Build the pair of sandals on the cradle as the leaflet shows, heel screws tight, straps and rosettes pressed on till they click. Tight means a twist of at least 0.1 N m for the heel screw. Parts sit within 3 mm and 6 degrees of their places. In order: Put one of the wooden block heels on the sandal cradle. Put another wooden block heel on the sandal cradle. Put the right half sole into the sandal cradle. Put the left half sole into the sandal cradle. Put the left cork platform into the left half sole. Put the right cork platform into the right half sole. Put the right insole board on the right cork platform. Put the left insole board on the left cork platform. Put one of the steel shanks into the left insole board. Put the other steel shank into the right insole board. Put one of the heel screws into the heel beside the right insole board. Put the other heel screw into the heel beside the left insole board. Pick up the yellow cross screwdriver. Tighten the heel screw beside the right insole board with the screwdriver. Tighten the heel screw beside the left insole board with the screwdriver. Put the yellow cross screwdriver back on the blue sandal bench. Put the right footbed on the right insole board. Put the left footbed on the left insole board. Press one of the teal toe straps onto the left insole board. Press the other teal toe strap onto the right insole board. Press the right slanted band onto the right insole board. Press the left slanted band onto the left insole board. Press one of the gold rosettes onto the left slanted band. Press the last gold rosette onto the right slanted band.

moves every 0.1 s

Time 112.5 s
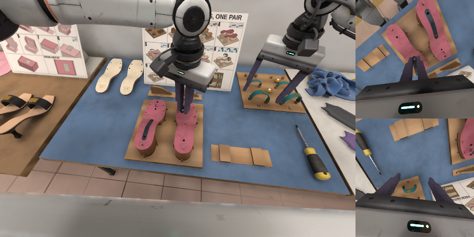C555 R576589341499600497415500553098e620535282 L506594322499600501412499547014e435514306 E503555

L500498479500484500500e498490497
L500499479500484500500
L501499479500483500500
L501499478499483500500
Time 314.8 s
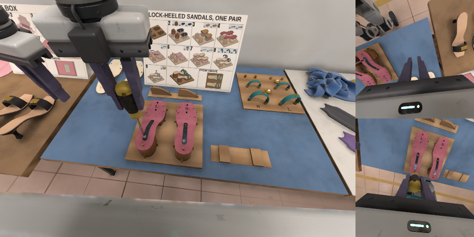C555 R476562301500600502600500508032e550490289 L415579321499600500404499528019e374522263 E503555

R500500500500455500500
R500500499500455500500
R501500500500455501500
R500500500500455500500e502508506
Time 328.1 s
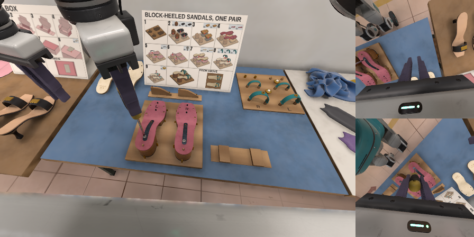C555 R479562303498600498441500581032e551504298 L415580321499600500404499528019e374522263 E503555

R499500500500455499500
R499500500500455499500
R500500500500455500500
R500500500500455500500
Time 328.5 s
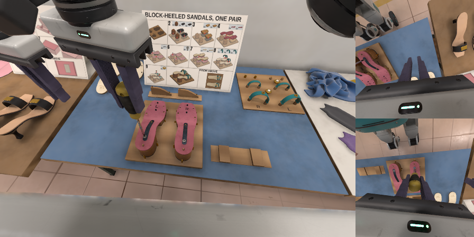C555 R478562304500600498403501526032e550508300 L415580321499600500404499528019e374522263 E503555

R500500500500455500500e502497499
R500500500500455500500e502493498
R500499500500465500500
R500499500500483500500
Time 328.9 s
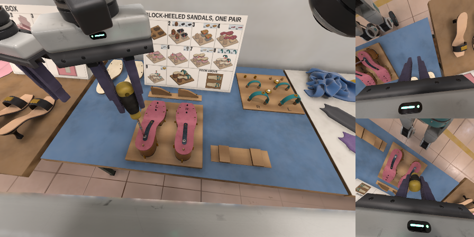C555 R477562305501600498407500464032e551508300 L415580321499600500404499528019e374522263 E503555

hold
hold
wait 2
R500501500
R500502500
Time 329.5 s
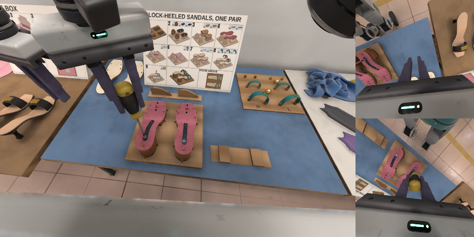C555 R477562305501600498408500461032e551508300 L415580321499600500404499528019e374522263 E503555

R500502500
R500502500
R500503500
R500503500
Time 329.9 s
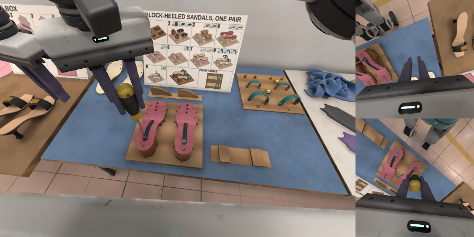C555 R477563305501600498408500461032e551509300 L415580321499600500404499528019e374522263 E503555

R500502500
R500503500
hold
hold
R500502500
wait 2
R500503500
hold
R500504500
R500504500500506500500
R500504500500518500500
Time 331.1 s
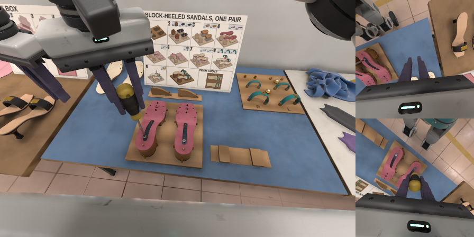C555 R477563305501600498407500464032e551509300 L415580321499600500404499528019e373522263 E503555

R500504500500526500500
R500504500500528500500
R500504500500529500500
R500504500500529500500
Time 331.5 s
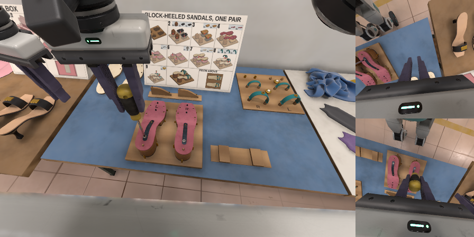C555 R478564304500600498400500505032e551507299 L415580321499600500404499528019e373522263 E503555

R500504501499529500500
R500504501499529500500
R500504500500529500500
R500504500500529500500
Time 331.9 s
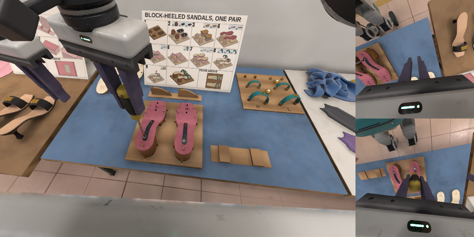C555 R479564304499600498411500546032e551505299 L415580321499600500404499528019e373522263 E503555

R500504500500529500500
R500504500500529500500
R500504500500529500500
R500504500500529500500
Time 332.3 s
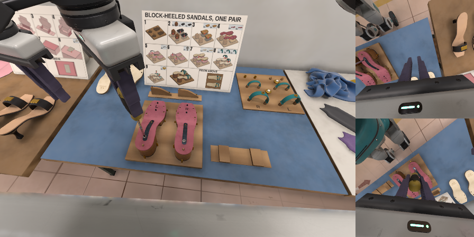C555 R479564303498600498439500579032e551503298 L415580321499600500404499528019e373522263 E503555

R500504500500529500500
R500504500500529500500
R500504500500529500500
R500504500500529500500
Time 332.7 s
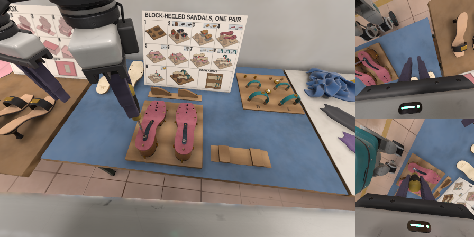C555 R479564302498600499478500598032e551500296 L415580321499600500404499528019e373522263 E503555

R500504500500529500500
R500504500500529500500
R500504500500529500500
R498504500500529499500
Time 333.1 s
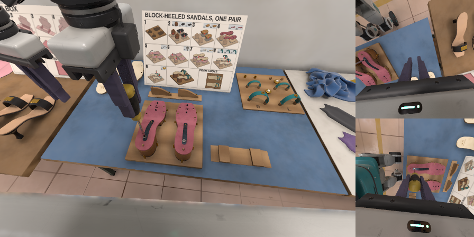C555 R478564302498600500522500598032e551498295 L415580321499600500404499528019e373522263 E503555

R498504500500529499500
R500504499501529500500
R501504500500529501500
R500504500500529500500
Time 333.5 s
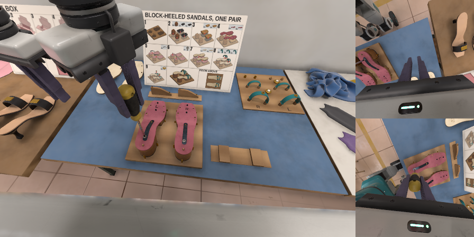C555 R477564301498600501561500579032e551495293 L415580321499600500404499528019e373522263 E503555

R500504500500528500500
R500505500500528500500
R500504500500529500500
R500504500500529500500
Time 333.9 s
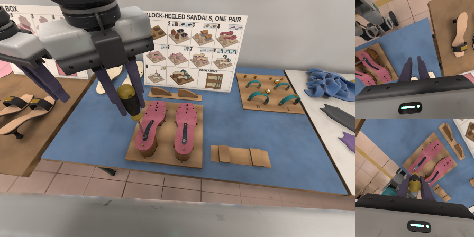C555 R477564301499600501588500547032e551492292 L415580321499600500404499528019e373522263 E503555

R500505500500529500500
R501505500500529500500
R499504500500529499500
R499504500500529499500
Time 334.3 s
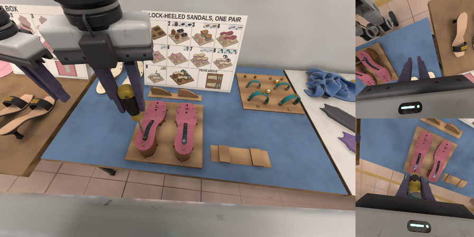C555 R476564302499600502600500505032e550489289 L415580321499600500404499528019e373522263 E503555

R499505500500529499500
R500504498501529500500
R500504499501529500500
R500505500500529500500
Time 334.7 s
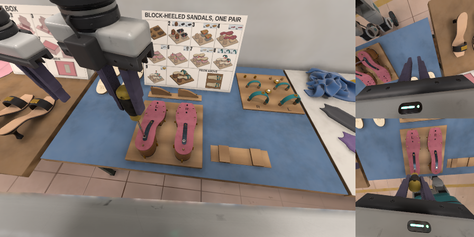C555 R475564302501600503593500462032e549485286 L415580321499600500404499528019e373522263 E503555

R500505501499529500500
R500504500500528500500
R501504500500528500500
R499505500500529499500
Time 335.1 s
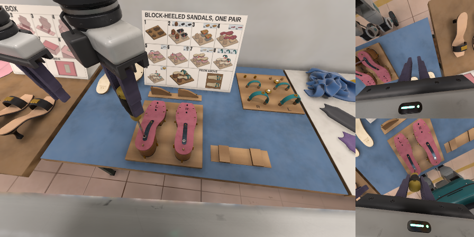C555 R475564303501600501569500427032e549483283 L415580321499600500404499528019e374522263 E503555

R499505500500529499500
R501504500500529500500
R501502500500522500500
R501499499500508500500
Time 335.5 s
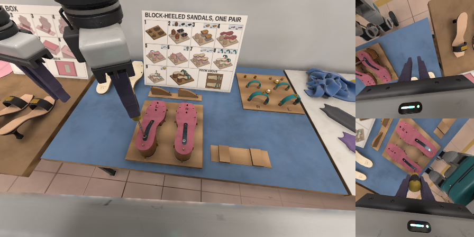C555 R475564304501600501535500406032e547480280 L415580321499600500404499528019e373522263 E503555

R500499499500498499500
R499499500500496499500
R501499500500497500500
R500498500500498500500
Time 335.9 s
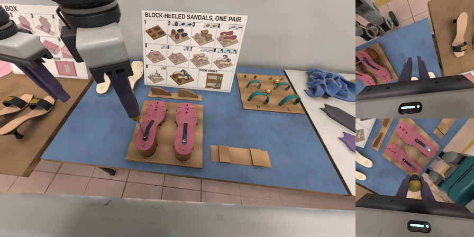C555 R475564303502600501538500408032e547480280 L415580321499600500404499528019e374522263 E503555

R500497500
R499498499
R500498499
R500499500
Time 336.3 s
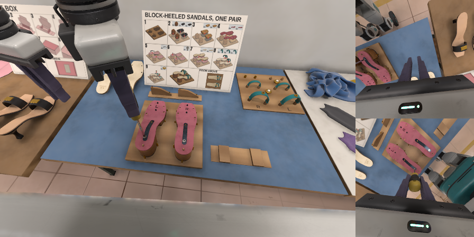C555 R475563303502600501539500408032e547480280 L415580321499600500404499528019e374522263 E503555

hold
hold
hold
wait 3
R500499500500497500500
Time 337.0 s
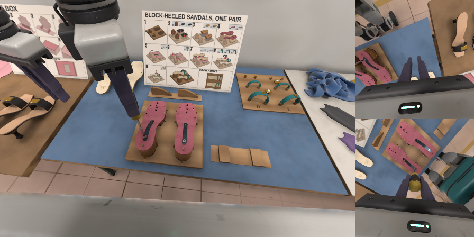C555 R475563303502600501540500408032e547480280 L415580321499600500404499528019e374522263 E503555

R500499500500481500500
R500500500500464500500
R500500500500457500500
R500500500500455500500
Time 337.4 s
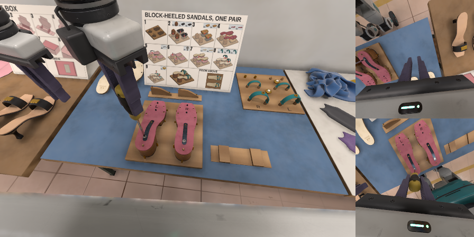C555 R475562302502600502580500441032e549483283 L415580321499600500404499528019e374522263 E503555

R500500500500455500500
R500500500500455500500
R500500499500455500500
R500500499500456500500
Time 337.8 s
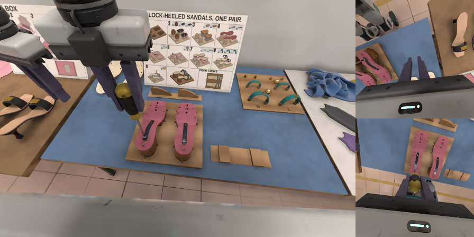C555 R476562301500600502600500505032e550489289 L415580321499600500404499528019e374522263 E503555

R500500501499456500500
R500500501499455500500
R501500500500455501500
R501500500500455501500
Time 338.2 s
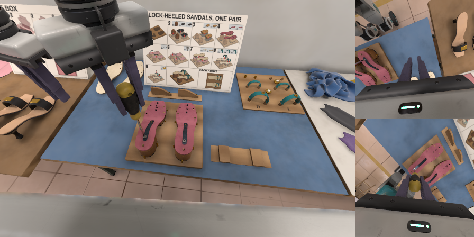C555 R477562301498600502575500567032e551494293 L415580321499600500404499528019e374522263 E503555

R500500499500455500500e499508505
R500500500500455500500
R500500500500455500500
R500500500500455500500
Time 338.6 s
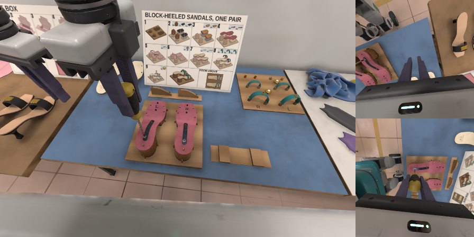C555 R478562302498600500516500599032e552498295 L415580321499600500404499528019e374522263 E503555

R500500500500455500500
R500500500500455500500
R499500500500455499500
R500500500500455500500
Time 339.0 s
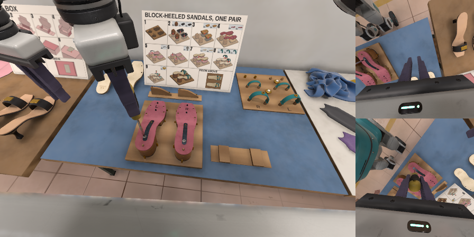C555 R479563303499600499450500586032e551503298 L415580321499600500404499528019e373522263 E503555

R500500500500455500500
R500499500500455500500
R499500499500455499500
R500500500500455500500
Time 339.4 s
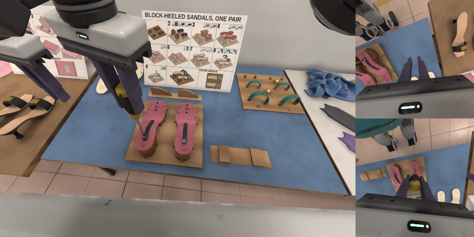C555 R478563304500600498406500535032e551507299 L415580321499600500404499528019e374522263 E503555

R501500500500455500500
R500500500500455500500e500502501
R500500500500455500500e500494498
R500499500500458500500
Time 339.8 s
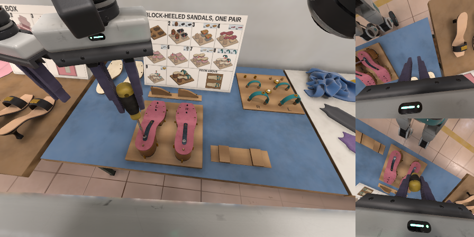C555 R478562305501600498405500469032e551508300 L415580321499600500404499528019e374522263 E503555

R500499500500474500500
R500500500
hold
R500500500500500500500
hold
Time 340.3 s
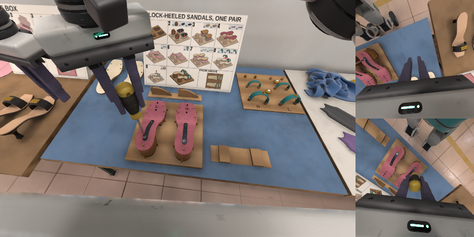C555 R477562305501600498411500455032e551509300 L415580321499600500404499528019e374522263 E503555

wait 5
R499500501
hold
R500500500
hold
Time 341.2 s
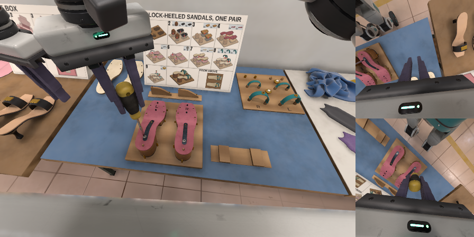C555 R477562305501600498411500455032e551509300 L415580321499600500404499528019e374522263 E503555

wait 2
R500500500
R500501500
R500502500
R500503500
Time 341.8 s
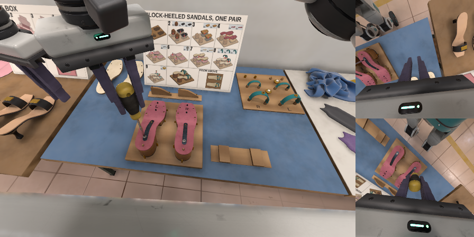C555 R477563305501600498411500455032e551509300 L415580321499600500404499528019e374522263 E503555

R500503500
R500502500
R500503500
hold
R500502500
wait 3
R500503500
hold
R500504500
hold
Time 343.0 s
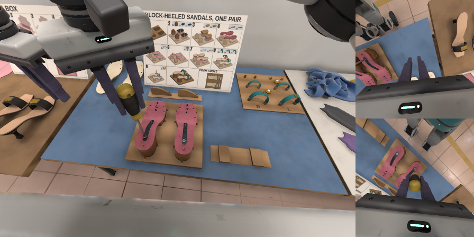C555 R477563305501600498411500455032e551509300 L415580321499600500404499528019e373522263 E503555

R500504500500506500500
R500504500500518500500
R500504500500526500500
R500503500500528500500
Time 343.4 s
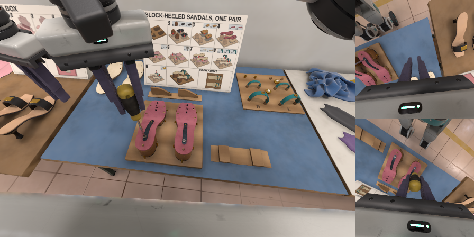C555 R478564305501600498403500476032e551508300 L415580321499600500404499528019e373522263 E503555

R500504500500529500500
R500504500500529500500
R500504500500529500500
R500504501499529500500
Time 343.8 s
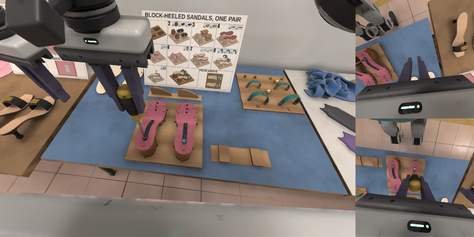C555 R478564304500600498402500519032e551506299 L415580321499600500404499528019e373522263 E503555

R500504501499529500500
R500504500500529500500
R500504500500529500500
R500504500500529500500
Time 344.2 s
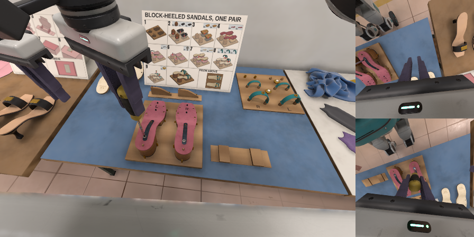C555 R479564304499600498419500559032e551504298 L415580321499600500404499528019e373522263 E503555

R500504500500529500500
R500504500500529500500
R500504500500529500500
R500504500500529500500
